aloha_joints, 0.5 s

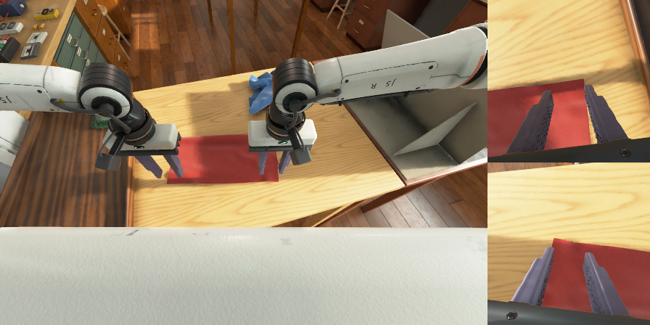R joints 95 26 -106 113 -91 75 -96, 374 -74 64, 0 0 -100, -4 100 0, 43. L joints 101 50 -114 124 -93 73 -106, 363 201 62, 0 0 -100, -3 100 0, 45. Torso joints 354. Base. Head 0 60. Camera 137 0 506, 50 0 -87, 0 -100 0
[1.761, 0.878, -1.996, 2.164, -1.622, 1.274, -1.846, 0.35, 1.662, 0.462, -1.854, 1.980, -1.595, 1.317, -1.669, 0.33, 0.354, 0.000, 0.000, 0.000, 0.001, 1.046]

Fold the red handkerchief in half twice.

[1.761, 0.878, -1.996, 2.164, -1.621, 1.274, -1.846, 0.31, 1.648, 0.459, -1.863, 1.975, -1.611, 1.308, -1.667, 0.31, 0.353, 0.000, 0.000, 0.000, 0.001, 1.046]
